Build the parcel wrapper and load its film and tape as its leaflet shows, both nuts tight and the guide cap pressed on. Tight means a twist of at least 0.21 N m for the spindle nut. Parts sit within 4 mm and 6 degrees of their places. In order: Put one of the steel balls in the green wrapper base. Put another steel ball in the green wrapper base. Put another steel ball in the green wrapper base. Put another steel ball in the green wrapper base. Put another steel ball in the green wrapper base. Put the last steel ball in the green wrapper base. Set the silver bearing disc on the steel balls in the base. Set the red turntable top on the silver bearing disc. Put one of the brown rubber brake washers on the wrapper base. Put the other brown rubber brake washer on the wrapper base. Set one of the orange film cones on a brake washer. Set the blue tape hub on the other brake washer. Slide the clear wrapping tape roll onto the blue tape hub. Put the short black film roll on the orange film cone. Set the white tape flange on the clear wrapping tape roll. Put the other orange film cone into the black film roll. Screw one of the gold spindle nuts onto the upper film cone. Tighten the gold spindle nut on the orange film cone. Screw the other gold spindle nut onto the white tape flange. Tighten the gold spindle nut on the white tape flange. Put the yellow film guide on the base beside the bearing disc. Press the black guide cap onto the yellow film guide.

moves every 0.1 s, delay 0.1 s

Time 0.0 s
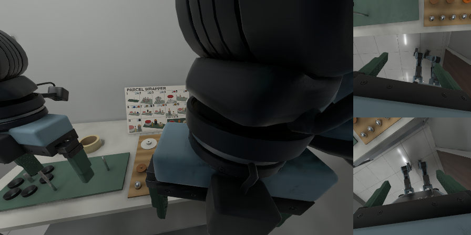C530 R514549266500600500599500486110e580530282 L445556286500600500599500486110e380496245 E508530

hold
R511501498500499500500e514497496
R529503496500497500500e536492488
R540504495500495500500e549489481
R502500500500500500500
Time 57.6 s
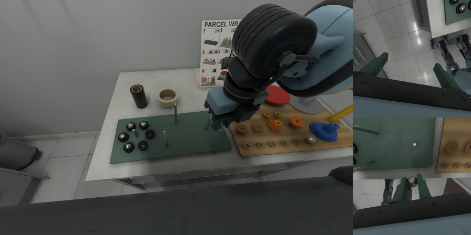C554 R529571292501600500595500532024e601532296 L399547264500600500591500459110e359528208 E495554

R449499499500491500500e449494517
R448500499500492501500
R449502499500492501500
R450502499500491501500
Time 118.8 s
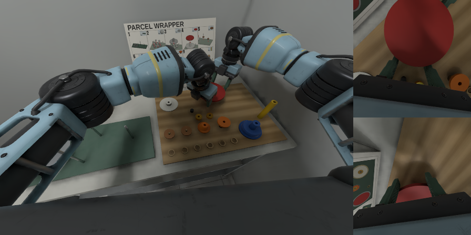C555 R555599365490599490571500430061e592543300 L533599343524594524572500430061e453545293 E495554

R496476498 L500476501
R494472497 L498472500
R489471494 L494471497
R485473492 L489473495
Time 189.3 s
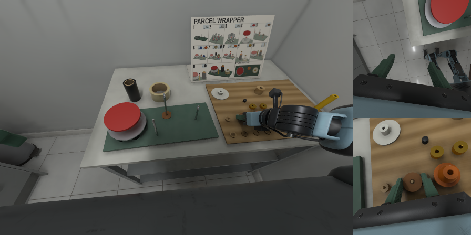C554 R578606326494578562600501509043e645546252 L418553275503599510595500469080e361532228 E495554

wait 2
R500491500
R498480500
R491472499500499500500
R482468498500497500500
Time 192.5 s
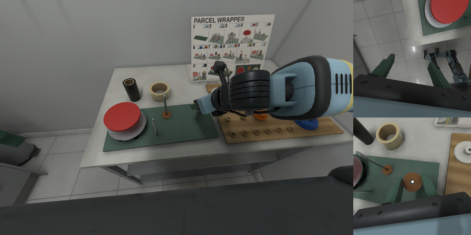C554 R524584323471578555588500547043e617540288 L418552275503599510595500469080e361532228 E495554

R500502500
R500503500
R500503500
R500503500
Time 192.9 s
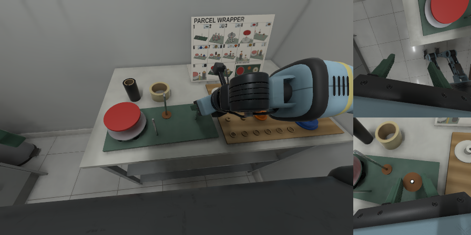C554 R524585324471578555588500547043e617541288 L418552275503599510595500469080e361532228 E495554

R500499500
hold
hold
hold
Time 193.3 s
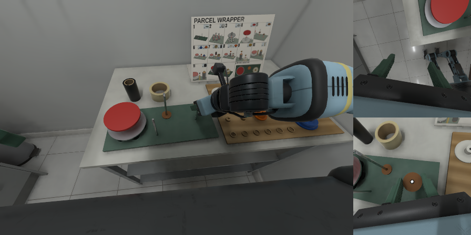C554 R524585324471578555588500547043e617541288 L418552275503599510595500469080e361532228 E495554

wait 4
R499500499
R499501499
R500502500
R500503500
R500503499
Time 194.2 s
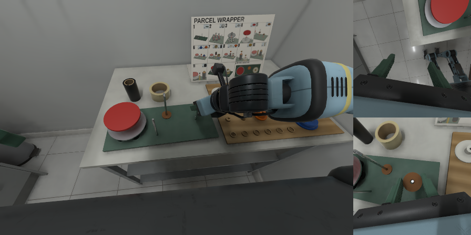C554 R524585323471578555588500547043e617541288 L418552275503599510595500469080e361532228 E495554

R500503499
R501503499
hold
hold
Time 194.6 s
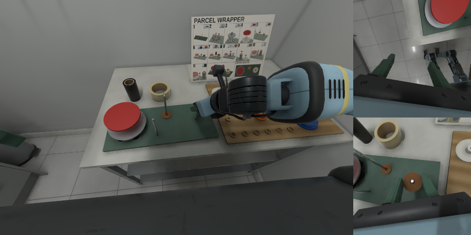C554 R524586323470578555588500547043e617542288 L418552275503599510595500469080e361532228 E495554

hold
R500502499
R500504499
R500506499
R500507499
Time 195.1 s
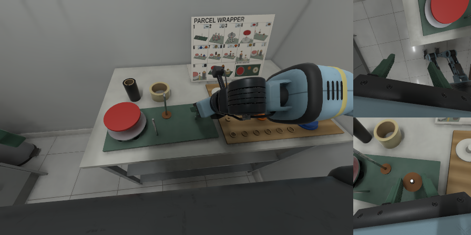C554 R524587323471578555588500547043e617543288 L418552275503599510595500469080e361532228 E495554

R500507499
R500506500
R500507499
R500506499
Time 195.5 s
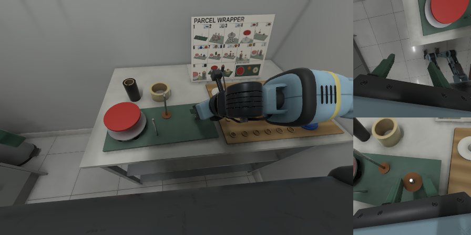C554 R524590323471578555588500547043e617544288 L418552275503599510595500469080e361532228 E495554

R500506499
R500507499
R500507499
R500507499
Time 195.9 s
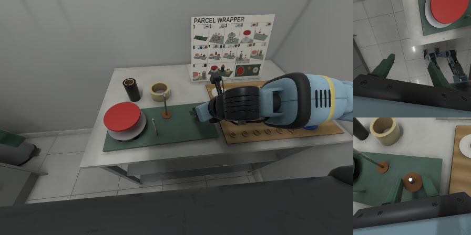C554 R524593323471578555589500547043e617546288 L418552275503599510595500469080e361532228 E495554

R500506499
R500506499
R500506499
R500507499
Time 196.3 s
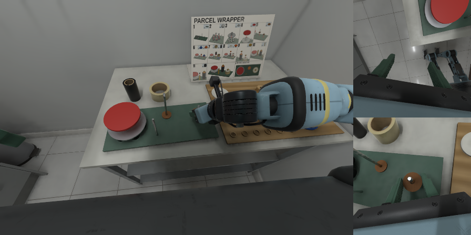C554 R524595323471578556589500547043e617547287 L418552275503599510595500469080e361532228 E495554

R500507499
R500506499
R500506499
R500507499
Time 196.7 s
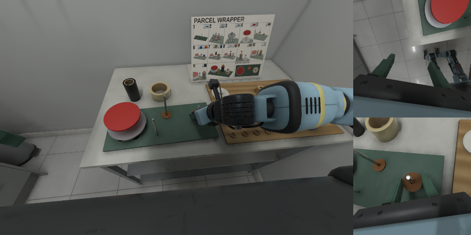C554 R524598323471578556589500547043e617549287 L418552275503599510595500469080e361532228 E495554

R500507499
R501506499
R501506499
R501506500
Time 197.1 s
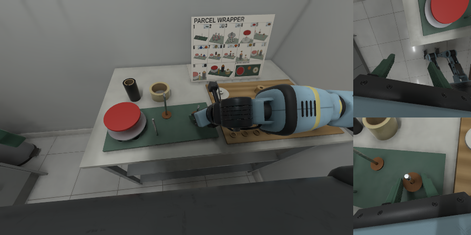C554 R524600323470578556588500547043e617550287 L418552275503599510595500469080e361532228 E495554

R501506500
R500506500
R500506500
R500506500
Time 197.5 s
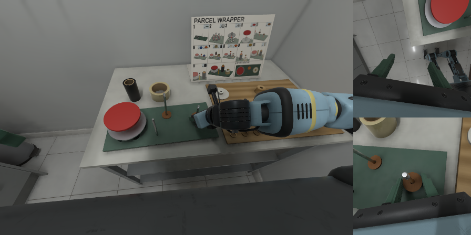C554 R524603323471578555588500547043e616552287 L418552275503599510595500469080e361532228 E495554

R500506500
hold
hold
R500500500
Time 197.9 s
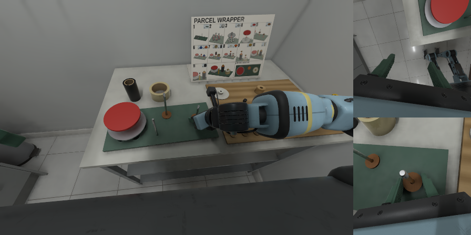C554 R524604323471578555588500547043e616553287 L418552275503599510595500469080e361532228 E495554

hold
R500500500500500500515
hold
hold
hold
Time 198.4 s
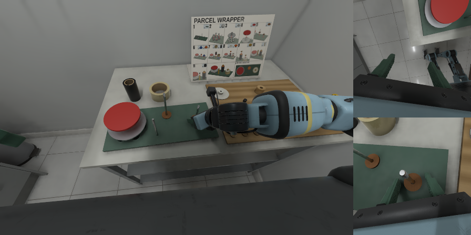C554 R524604323471578555588500547058e616553287 L418552275503599510595500469080e361532228 E495554

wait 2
R503490496
R506479491
R508470486
R509465484e510478495
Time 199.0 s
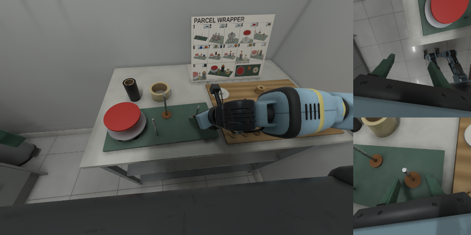C554 R526596320470578555588500547058e619549286 L418552275503599510595500469080e361532228 E495554

R516467486500502500500e514478490
R524473490500505500505e519483484
R535485496500508500500e524490477
R541495501500510500500
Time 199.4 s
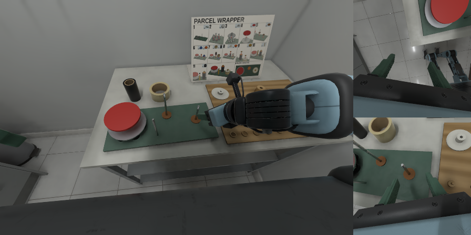C554 R536585316474578557591500541063e627541279 L418553275503599510595500469080e361532228 E495554

R544499504500511500500
R544498506500511499500
R544501506499511499500
R544501506500512500500
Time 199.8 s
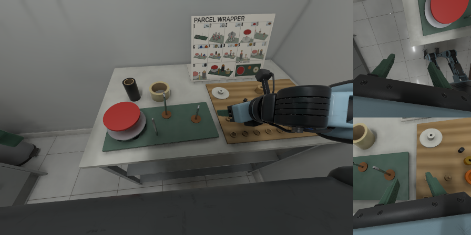C554 R555584317484578560597500525063e638541265 L418552275503599510595500469080e361531228 E495554

R544502507500512500500
R543503508500511500500e515497469
R543504510500511500500
R543504511500512500500
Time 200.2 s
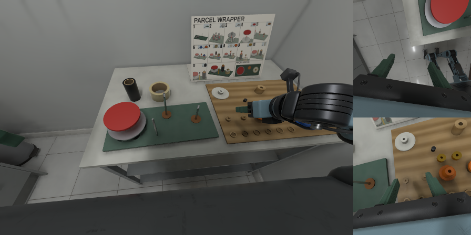C554 R574586321494578562600501508063e645541251 L418552275503599510595500469080e361532228 E495554

R545506511500512499500
R544507510500511499500
R537517510500509500500
R528525510500507500500
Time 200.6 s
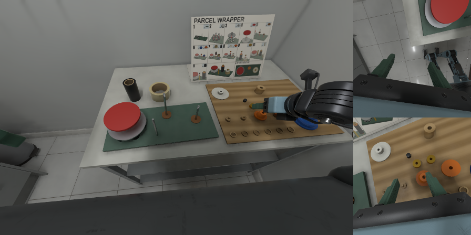C554 R592590326505578562600500492063e648541242 L418552275503599510595500469080e361532228 E495554

R516525507
R507518503
R502509501
hold
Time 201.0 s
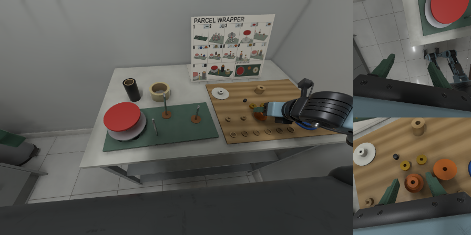C554 R597598328507578562599500489063e648542241 L418552275503599510595500469080e361532228 E495554

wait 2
R499502500
R499504500
R500506500
R500506500
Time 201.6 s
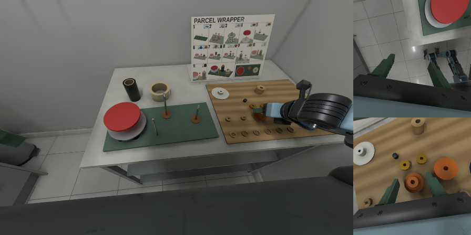C554 R596599328507578562599500489063e648543242 L418552275503599510595500469080e361532228 E495554

R499506500
R499506500
R500506500
R500506500
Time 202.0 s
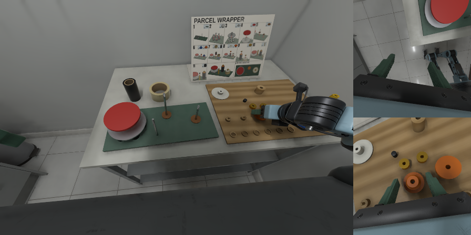C554 R596602328507578562599500489063e648543243 L418552275503599510595500469080e361532228 E495554

R500506500
R501506500
R501505500
R501503500
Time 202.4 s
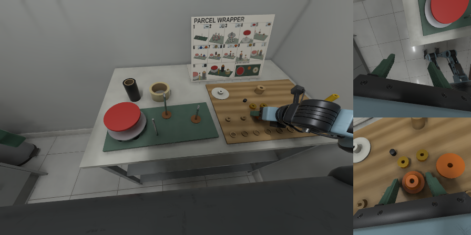C554 R596605328507578562599500489063e648544243 L418552275503599510595500469080e361532228 E495554

R500502500
hold
hold
R500499500501501500492
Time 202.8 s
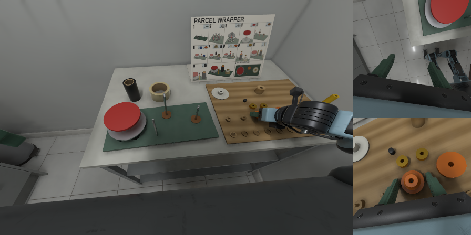C554 R596605328507578562599500489063e648544243 L418552275503599510595500469080e361532228 E495554

hold
R500500500500500500492
R500500500499500500492
R500500500500500500492
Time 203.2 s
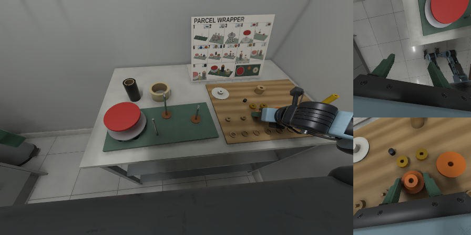C554 R596605328507578562599500488050e648544243 L418552275503599510595500469080e361532228 E495554

hold
R500500500500500500492
hold
hold
R500490500
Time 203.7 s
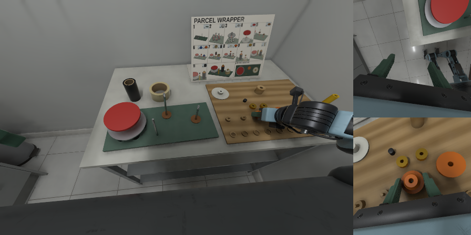C554 R596605328507578562599500488050e648544243 L418552275503599510595500469080e361532228 E495554

R498479500500499500500
R491471499500498500500
R483468498500497500500
R474471499500495500500
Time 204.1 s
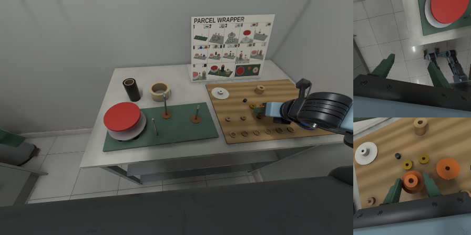C554 R593594327506578563600500491050e648542243 L418552275503599510595500469080e361532228 E495554

R468476500500493500500e495494519
R466479500500493500500
R466478500500493500500
R467479499500493500500
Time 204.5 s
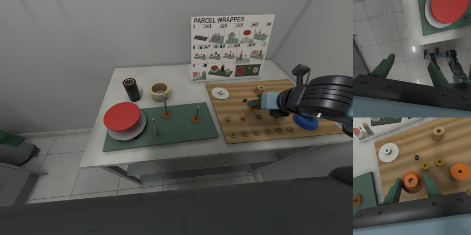C554 R579584327499578563600500501050e645540252 L418552275503599510595500469080e361532228 E495554

R467479499500493500500
R465478499500493500500
R464478500500493500500
R464479500500493500500e484489527
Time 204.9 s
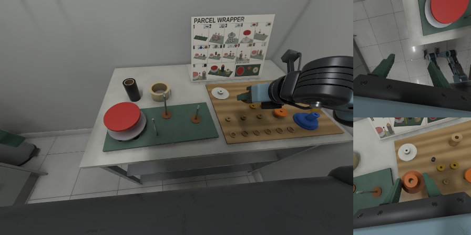C554 R564574327493578562599500512050e639538264 L418552275503599510595500469080e361532228 E495554

R464482500500492500500e482488526
R462487501500491500500e480491527
R461492501500491501500e478494526
R460495501500491501500
